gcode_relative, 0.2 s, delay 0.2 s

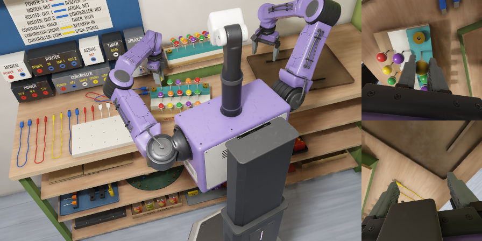R 441 -440 171, 0 0 -100, -90 -44 0, 94. L 581 41 145, -2 0 -100, 68 -73 -1, 24. Base. Camera -591 426 1159, 64 -25 -73, -46 -89 -9

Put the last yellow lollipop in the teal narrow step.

T1 G91 G1 X0.0 Y0.0 Z0.0 A0.0 B0.0 C0.0 S94.0
T2 G91 G1 X-0.1 Y0.7 Z-5.0 A0.0 B-0.2 C0.0 S18.5
